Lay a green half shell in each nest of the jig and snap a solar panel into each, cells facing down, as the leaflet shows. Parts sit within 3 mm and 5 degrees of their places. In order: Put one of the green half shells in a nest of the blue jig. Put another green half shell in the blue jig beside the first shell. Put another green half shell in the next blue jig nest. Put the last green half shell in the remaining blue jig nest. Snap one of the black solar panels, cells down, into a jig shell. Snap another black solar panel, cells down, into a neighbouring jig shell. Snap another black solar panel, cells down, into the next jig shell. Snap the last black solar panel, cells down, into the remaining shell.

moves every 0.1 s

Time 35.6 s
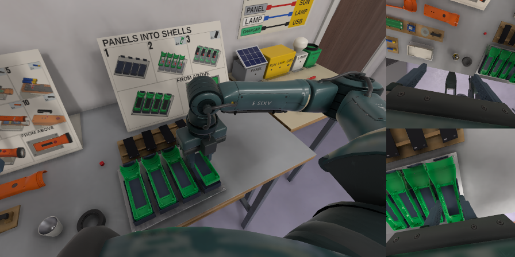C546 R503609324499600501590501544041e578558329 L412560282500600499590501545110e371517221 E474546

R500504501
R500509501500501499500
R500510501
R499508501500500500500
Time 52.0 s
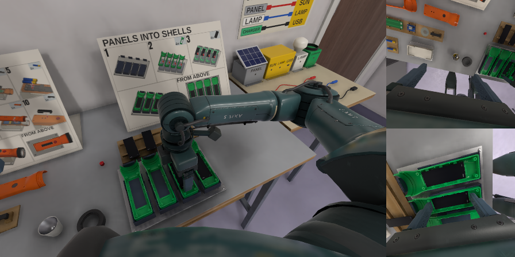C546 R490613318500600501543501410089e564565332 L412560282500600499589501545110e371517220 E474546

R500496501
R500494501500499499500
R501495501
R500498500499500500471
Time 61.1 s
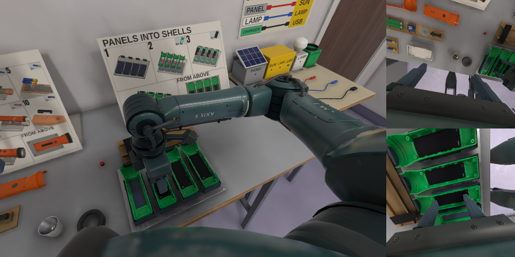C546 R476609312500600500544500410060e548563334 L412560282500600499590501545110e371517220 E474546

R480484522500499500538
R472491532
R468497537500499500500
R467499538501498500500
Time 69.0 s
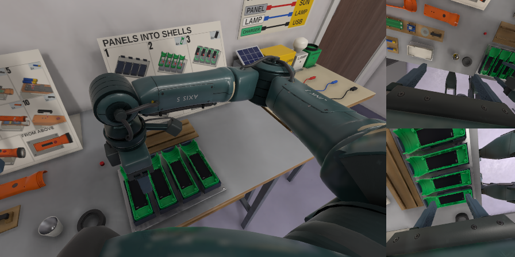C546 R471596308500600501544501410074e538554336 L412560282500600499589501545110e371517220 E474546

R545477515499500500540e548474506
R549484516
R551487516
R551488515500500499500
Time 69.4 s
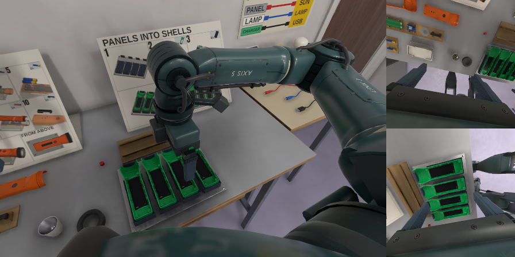C546 R493588314499600500544500410109e561546337 L412560282500600499590501545110e371517220 E474546

R549488515
R546488516
R537490513
R527492509
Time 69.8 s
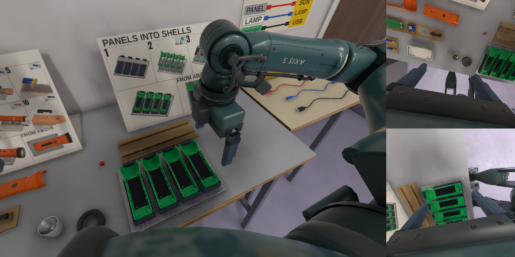C546 R510583320500600500544500410110e583543330 L412560282500600499589501545110e371517220 E474546

R516495505
R509497502
hold
hold
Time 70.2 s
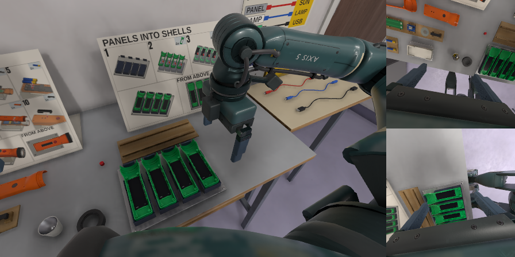C546 R514582321500600500544500410110e588542327 L412560282500600499589501545110e371517220 E474546

hold
R500500501
hold
R500500500
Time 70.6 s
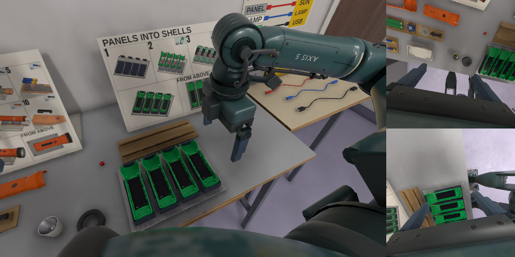C546 R514582321500600500544500410110e587542327 L412560282500600499589501545110e371517220 E474546

hold
hold
hold
hold
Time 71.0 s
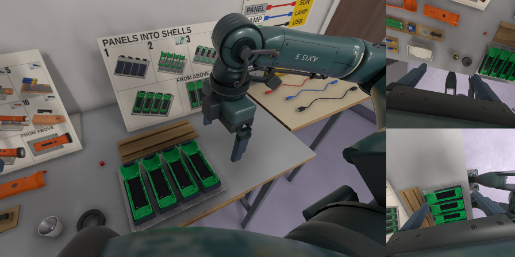C546 R514582321500600500544500410110e587542327 L412560282500600499590501545110e371517220 E474546

done
